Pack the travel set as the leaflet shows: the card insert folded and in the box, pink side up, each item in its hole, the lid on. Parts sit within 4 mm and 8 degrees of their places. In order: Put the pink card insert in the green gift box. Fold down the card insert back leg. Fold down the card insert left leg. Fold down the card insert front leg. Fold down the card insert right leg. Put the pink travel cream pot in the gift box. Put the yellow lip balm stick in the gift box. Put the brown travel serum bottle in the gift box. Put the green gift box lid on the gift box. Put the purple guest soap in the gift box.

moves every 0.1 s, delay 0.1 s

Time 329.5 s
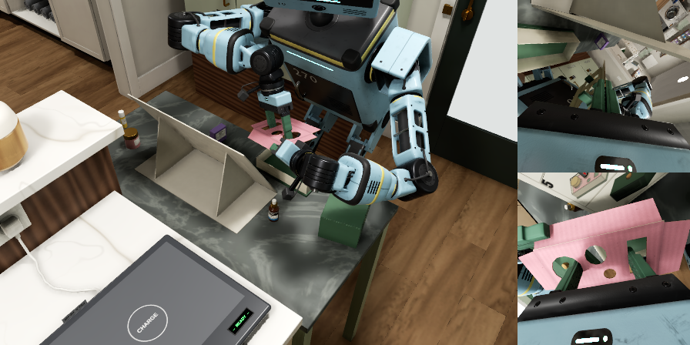C544 R519714507519592466454539580075e447667573 L513706487453536581432427494001e604717468

hold
L501501500502498496500
L501502500504496491500
L502502500506495488500
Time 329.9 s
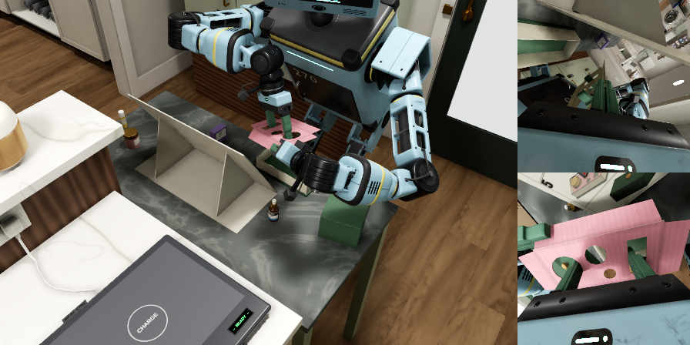C544 R519714507519592466454539580075e447667573 L513707487453536581429431490001e605717468

L502502500508494486500
L503502500509493485500
L503501501508493485500
L503501501508493485500
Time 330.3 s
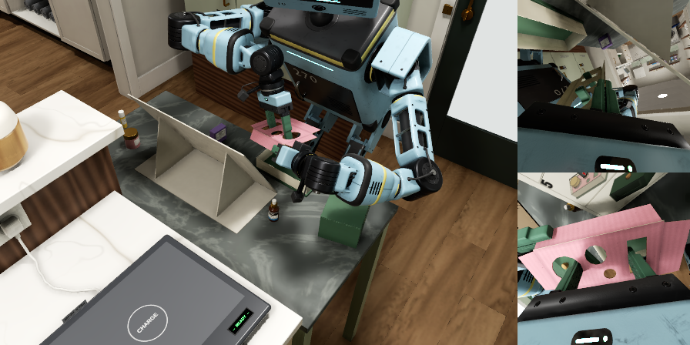C544 R519714507519592466454539580075e447667573 L514707487454536581419447477001e606716467

L503501501508494485500
L503501501508494485500e507493498
L503501501508493485500
L503501501508493485500
